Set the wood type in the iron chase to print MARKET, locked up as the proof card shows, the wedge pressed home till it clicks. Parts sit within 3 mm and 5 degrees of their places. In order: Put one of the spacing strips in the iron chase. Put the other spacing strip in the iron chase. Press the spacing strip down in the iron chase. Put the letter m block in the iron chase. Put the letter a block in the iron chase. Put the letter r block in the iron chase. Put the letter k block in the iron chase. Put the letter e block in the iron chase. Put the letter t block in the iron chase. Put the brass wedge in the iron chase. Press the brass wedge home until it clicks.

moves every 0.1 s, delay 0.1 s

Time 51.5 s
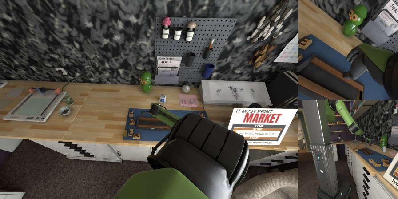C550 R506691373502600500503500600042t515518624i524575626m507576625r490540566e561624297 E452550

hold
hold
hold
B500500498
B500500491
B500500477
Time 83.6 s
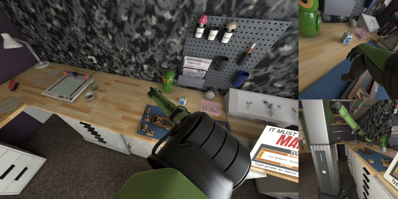C550 R532688394495600506600504506058t515510624i524583625m507583625r490540566e538618320 E452550

R497493497496518499500
R496492496496518498500
R496491495496517498500
R496492495496514498500
R496493496497511499500
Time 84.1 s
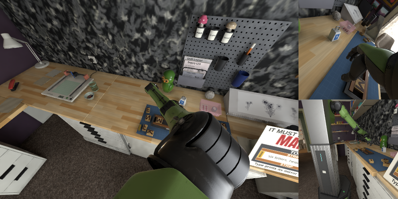C550 R531685391499600501598501478058t515510624i524583625m507583625r490540566e527612327 E452550

R497496497498506499500
hold
hold
hold
B500500498
B500500491
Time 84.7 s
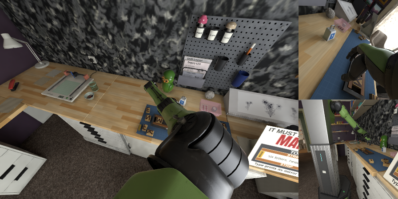C550 R530684390499600499596500473058t515510624i524583625m507583625r490540566e525611328 E452550

B500500480
R501500500 B500500468
R502500500 B500500458
B500500448
B500500440
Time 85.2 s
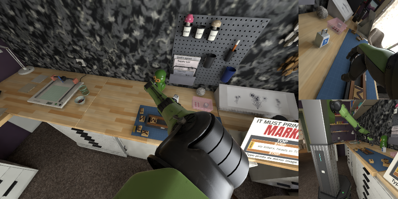C550 R531684390500600499596500473058t515510624i524583625m507583625r490540566e525611328 E452550

R500500500 B500500432
R501500500 B500500427
B500500423
B500500420
B500500420
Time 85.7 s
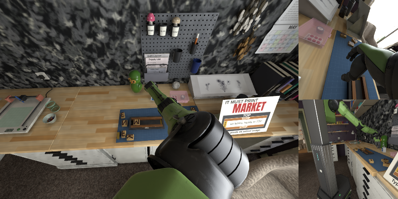C550 R531684390500600499596500473058t515510624i524583625m507583625r490540566e525611328 E452550

B500500420
B500500423
B500500427
B500500433
B500500441
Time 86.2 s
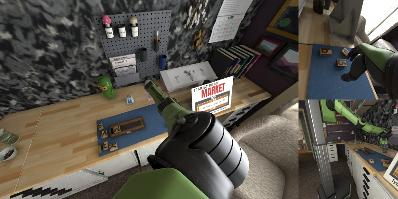C550 R531684391500600499596500473058t515510624i524583625m507583625r490540566e525611328 E452550

B500500449
R499499500 B500500458
B500500469
B500500480
R499500499
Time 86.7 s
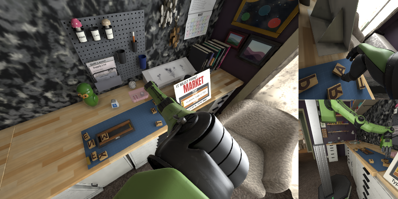C550 R531684391499600499596500473058t515510624i524583625m507583625r490540566e525610328 E452550

R498500499
hold
hold
hold
hold
R501502499
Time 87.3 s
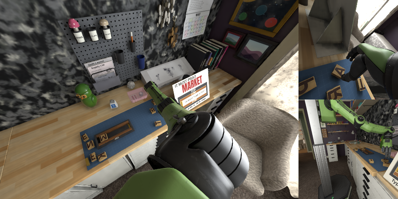C550 R530684390499600499596500473058t515510624i524583625m507583625r490540566e525611328 E452550

R501504499
R501503499
R500501500
hold
hold
hold
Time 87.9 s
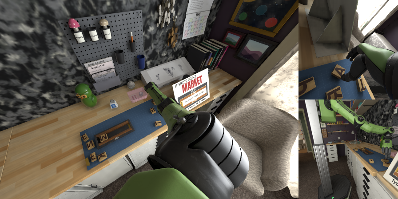C550 R531685390499600499596500473058t515510624i524583625m507583625r490540566e525611328 E452550

R500505500e499504501
R500511500e499511501
R500515500e499515501
R499513501500500500500e499513501
hold
hold
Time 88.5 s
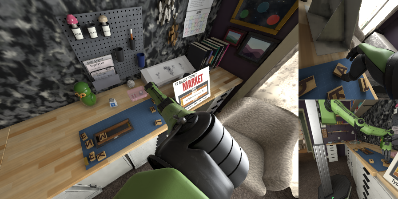C550 R531685390499600499596501473058t515510624i524583625m507583625r490540566e525611328 E452550

hold
hold
hold
R500501499
R500506499e500506500
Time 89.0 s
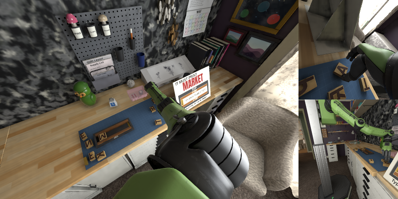C550 R531685390499600499596500473058t515510624i524583625m507583625r490540566e525611328 E452550

R500514500e500514500
R500521500e499520501
R500524501e499521501
R500523501e499521501
R499518500e501521500
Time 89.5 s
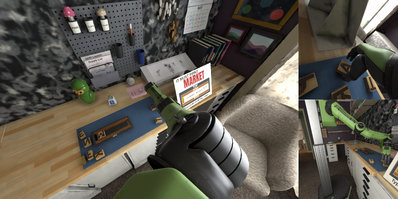C550 R531686390499600499596501473058t515510624i524583625m507583625r490540566e525610328 E452550

R499509499e501513500
R500502499
hold
hold
hold
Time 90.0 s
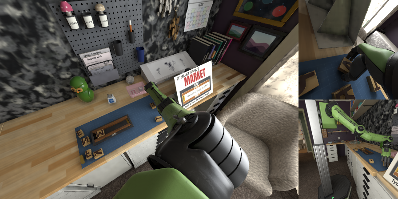C550 R531685390499600499596500473058t515510624i524583625m507583625r490540566e525611328 E452550

Rt500503500i500497500m500497500
R500500500t500506500i500495500m500495500
Ri500495500m500495500
Rt500505500i500495500m500495500
Rt500504500i500495500m500495500
Rt500504500i500495500m500495500
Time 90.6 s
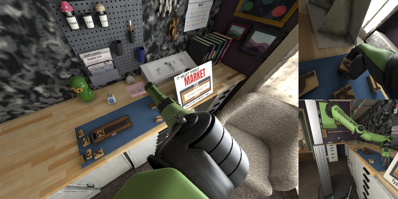C550 R531685390499600499596500473044t515517624i524576625m507576625r490540566e525611328 E452550

Rt500504500i500495500m500495500
Rt500501500i499499500m500499500
Rt501507499i499497499m500497499r500500499
Rt501513498i499495499m499495498r500500497
Rt501515497i499494499m499494498
Rt501515497i499492499m500493498r500500497
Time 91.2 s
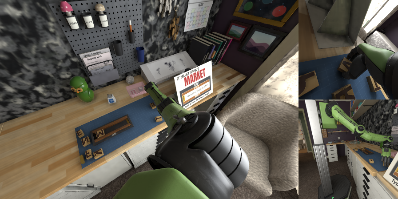C550 R531685390499600499596500473040t515519624i524574625m506573625r490540564e525611328 E452550

Rr500500497
Rm500492498
Rr500500497
hold
R500496500t500515497r500501497e499496501
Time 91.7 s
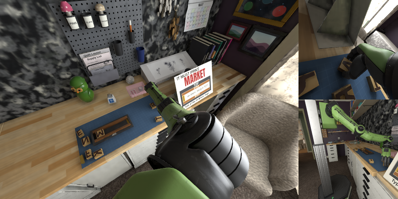C550 R531685390499600499596500473039t515519624i523573625m506573625r490541559e525611328 E452550

R500489500e499489501
R500481500e500482500
R500475499r500501499e501479500
R500471499e502478500
R500473499e501477500
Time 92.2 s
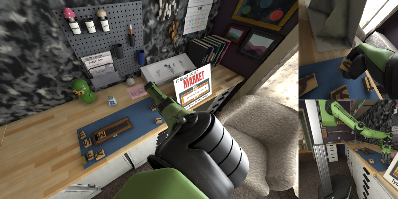C550 R531684390500600499596500473039t514519624i523573625m506573625r490542557e526611328 E452550

R500476500e500477500
R500480500r500501499e499477501
R500484500e497478501
R500492499e498487500
hold
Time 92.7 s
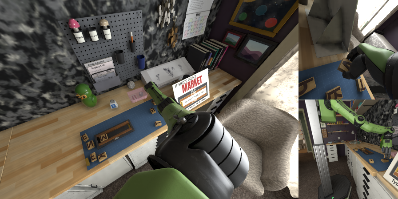C550 R531685390499600499596501473039t514519624i523573625m506573625r490543556e525611328 E452550

hold
hold
hold
hold
B500500505
B500500516
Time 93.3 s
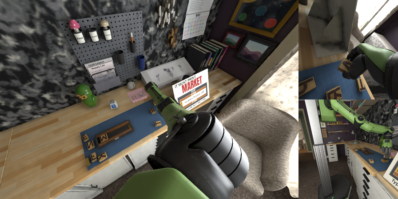C550 R531685390499600499596500473039t514519624i523573625m506573625r490543556e525611328 E452550

B500500530
R498499500 B500500542
B500500553
R498499499 B500500562
B500500569
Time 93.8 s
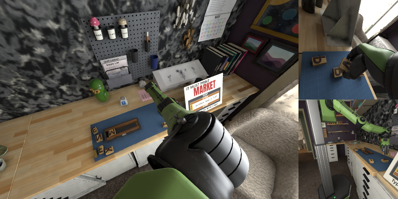C550 R530685390499600499596501473039t514519624i523573625m506573625r490543556e525611328 E452550

R499500499 B500500574
B500500578
B500500579
B500500577
B500500573
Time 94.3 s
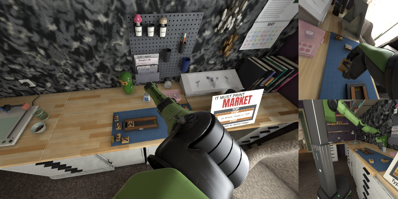C550 R530685390499600499596500473039t514519624i523573625m506573625r490543556e525611328 E452550

B500500568
B500500560
B500500551
B500500540
R501500500 B500500528
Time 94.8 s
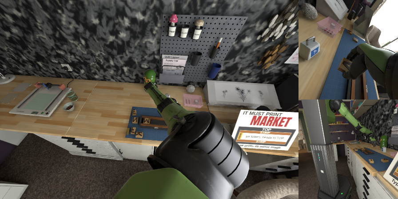C550 R530685390499600499596500473039t514519624i523573625m506573625r490543556e525611328 E452550

B500500515
R502500501
hold
hold
hold
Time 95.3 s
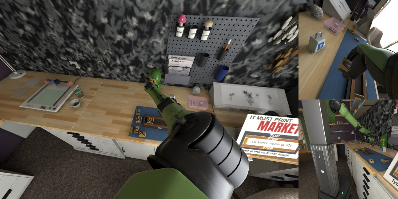C550 R531685390499600499596500473039t514519624i523573625m506573625r490543556e525611328 E452550

hold
R502502502501496500500
R504504504502492501500
R505506504503488501500
R505508504504484502500
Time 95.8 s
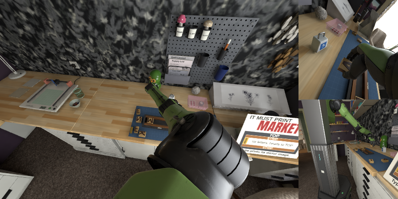C550 R532687392498600501599502483039t514519624i523573625m506573625r490543556e529613326 E452550

R504509503505482502500
R503507503504482502500
R503505502504482501500
R502503502504482501500
R500503500503482501500
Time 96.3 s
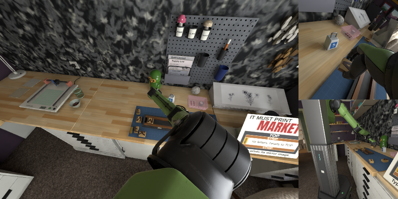C550 R532690394494600508598504517039t514519624i523573625m506573625r490543556e540619318 E452550

R499502498503482500500
R499500497503482500500
R500499496503482500500
R500498495503482499500
R499498494502482499500
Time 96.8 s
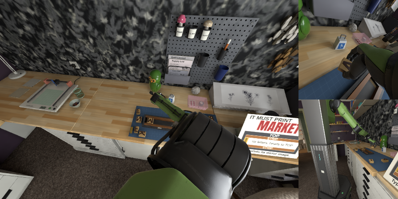C550 R531690392492599510587502549039t514519624i523573625m506573625r490543556e552620311 E452550

R497497494502482499500
R496497493502481499500
R496496493503482499500
R497495493503482499500
R497494493503482498500
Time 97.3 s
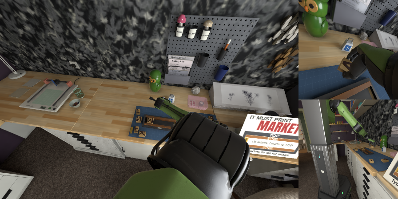C550 R529687388491599512563497578039t514519624i523573625m506573625r490543556e564618305 E452550

R496494491502482498500
R496494491502482498500
R497494492502482498500
R497493492502482498500
R497493491502482498500
